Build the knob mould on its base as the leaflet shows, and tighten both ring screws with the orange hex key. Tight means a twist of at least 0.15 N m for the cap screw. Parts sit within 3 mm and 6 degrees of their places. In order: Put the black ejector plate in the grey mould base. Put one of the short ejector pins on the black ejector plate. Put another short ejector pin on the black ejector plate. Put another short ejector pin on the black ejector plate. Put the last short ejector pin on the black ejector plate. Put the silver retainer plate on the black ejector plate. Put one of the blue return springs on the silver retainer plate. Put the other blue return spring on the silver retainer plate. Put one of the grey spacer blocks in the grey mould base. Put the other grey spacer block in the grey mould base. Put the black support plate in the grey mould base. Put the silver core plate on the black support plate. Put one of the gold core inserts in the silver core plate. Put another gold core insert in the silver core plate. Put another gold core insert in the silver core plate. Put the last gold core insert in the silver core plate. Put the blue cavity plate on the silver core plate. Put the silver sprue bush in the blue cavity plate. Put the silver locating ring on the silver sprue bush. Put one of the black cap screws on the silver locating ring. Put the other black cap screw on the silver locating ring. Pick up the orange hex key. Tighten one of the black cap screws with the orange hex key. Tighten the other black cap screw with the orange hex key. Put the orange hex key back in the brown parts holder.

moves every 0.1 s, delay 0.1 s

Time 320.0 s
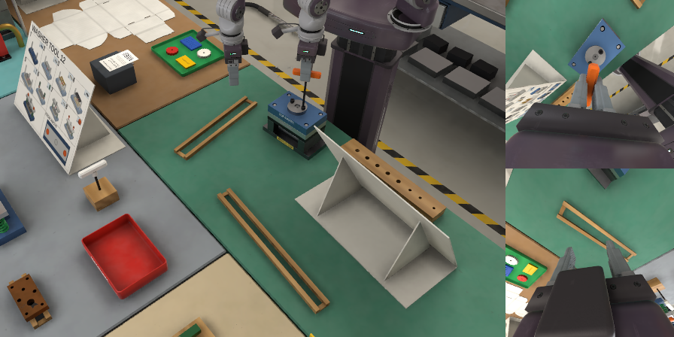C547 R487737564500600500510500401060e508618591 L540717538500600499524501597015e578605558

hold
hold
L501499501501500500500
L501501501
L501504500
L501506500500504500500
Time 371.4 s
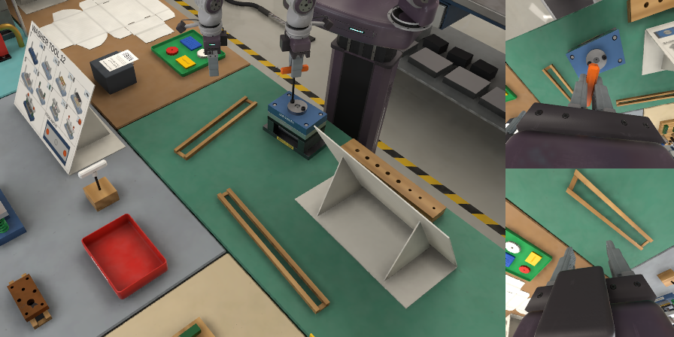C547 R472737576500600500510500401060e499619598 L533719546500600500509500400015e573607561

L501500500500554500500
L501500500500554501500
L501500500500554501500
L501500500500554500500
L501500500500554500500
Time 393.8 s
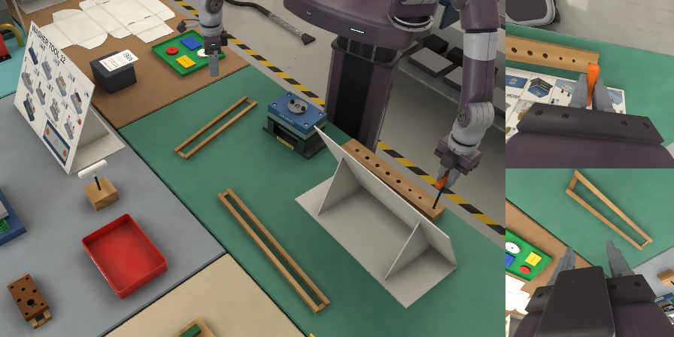C547 R472737576500600500510500401060e499619599 L627745465499600500563500422015e623633509

L501502499
L501503501
L500503502
L499503502
L500503501
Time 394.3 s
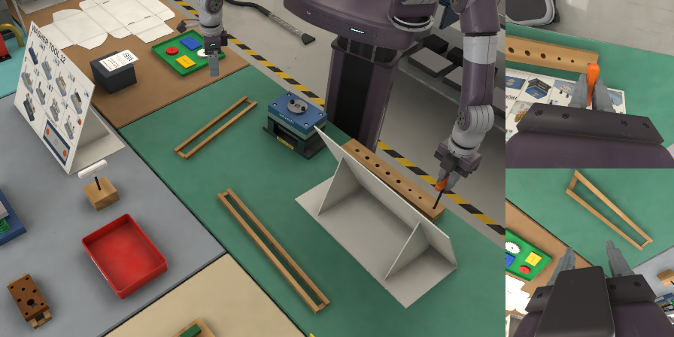C547 R472737576500600500510500401060e499619599 L628747464499600500563500422015e623635508

L500504501
L499504501
L499504501
L500505501
L500504501
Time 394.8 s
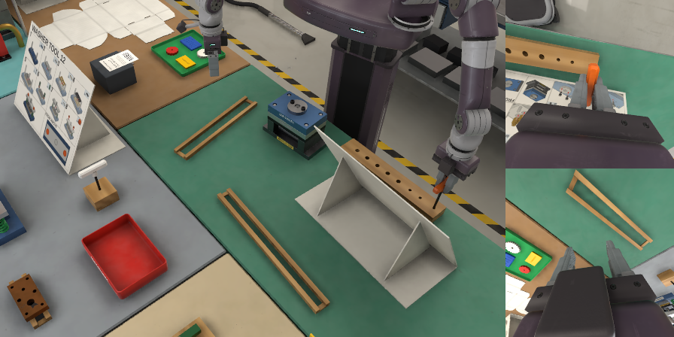C547 R472737576500600500510500401060e499619599 L627750464500600500563500422015e623638507

L500503501
L500502501
L500502501
L500501502
L500501502
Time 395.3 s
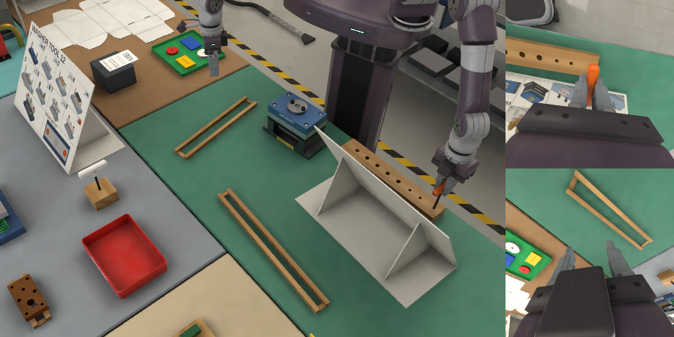C547 R472737576500600500510500401060e499619599 L627752464499600500563500422015e623639506

hold
hold
L500499501
hold
hold
hold
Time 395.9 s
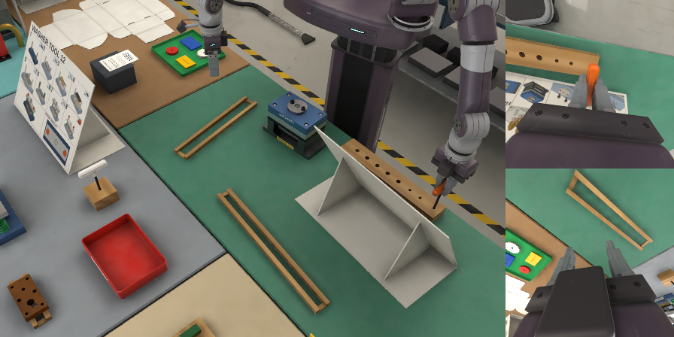C547 R472737576500600500510500401060e499619598 L627752464500600500563500422015e623639506

L500499501499500500521
hold
L500499501500500500500
hold
hold
hold
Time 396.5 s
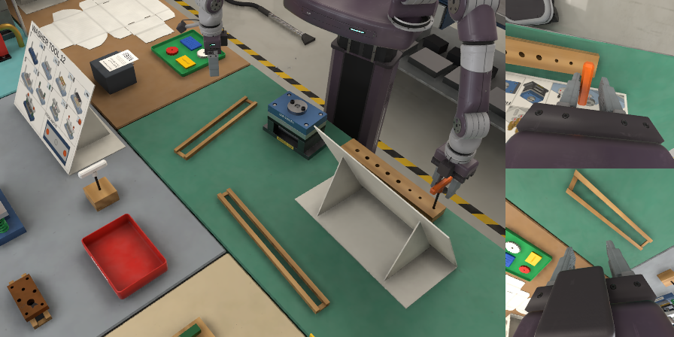C547 R472737576500600500510500401060e499619599 L627752464500600500563500422036e623639506

R506491507500500500504 L500491502
R514481513 L500481504500500500506
R523472520 L500469511
R529469525 L499461517500500500515
R524475522 L498459524
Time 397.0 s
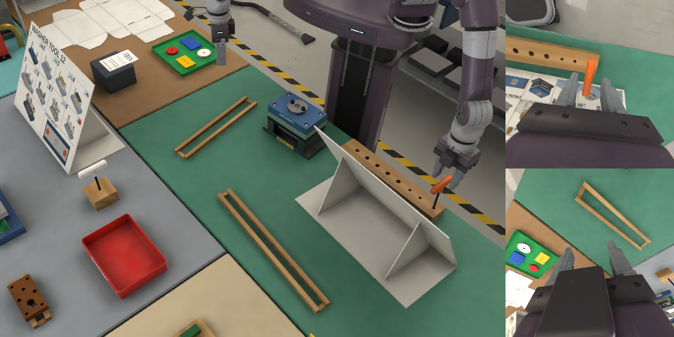C547 R481726583499600499510499401064e509609606 L627740468500600499563500422053e623628512

R515483515 L497461528501500500509
R506491507500500499504 L497466528
L498470527501501500504
R500500501501500499497 L499477521
L499484513501500500500
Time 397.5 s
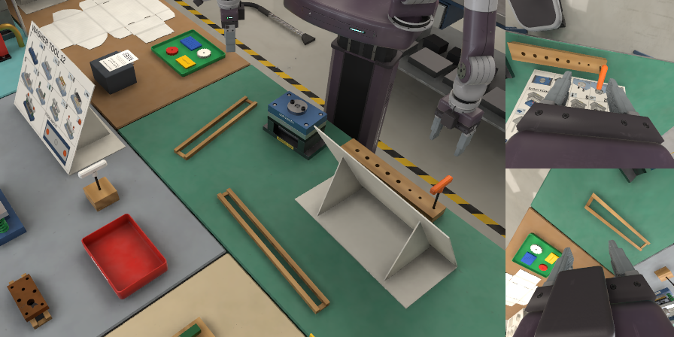C547 R484722587500600500510500401065e513605610 L626723481500600499562499422066e621612525

R500499501500500500500 L500492506
hold
hold
R501500501 L500499501
hold
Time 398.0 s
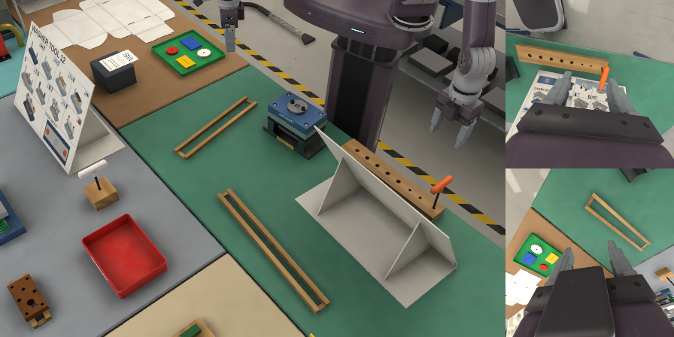C547 R484722587500600500510500400065e513605610 L626721483500600500562500422066e621610527

hold
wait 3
R499499502
hold
hold
R500500501
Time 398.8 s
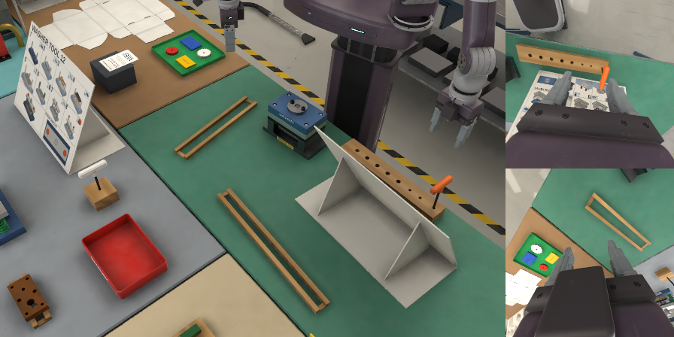C547 R484722587500600500510500401065e513605610 L626721483500600500562500422066e621610527

hold
hold
hold
hold
hold
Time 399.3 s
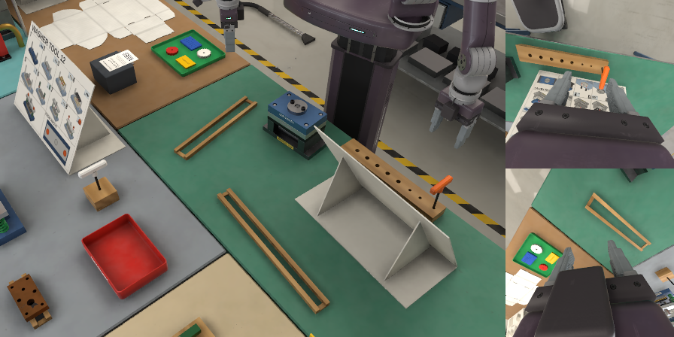C547 R484722587500600500510500401065e513605610 L626721483500600500562500422066e621610527

hold
hold
hold
hold
hold
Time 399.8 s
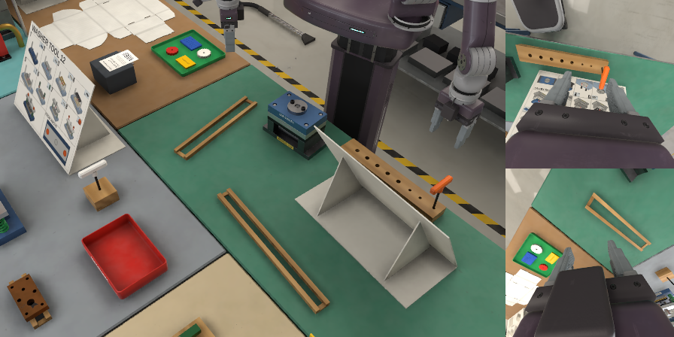C547 R484722587500600500510500401065e513605610 L626721483500600500562500422066e621610527

done
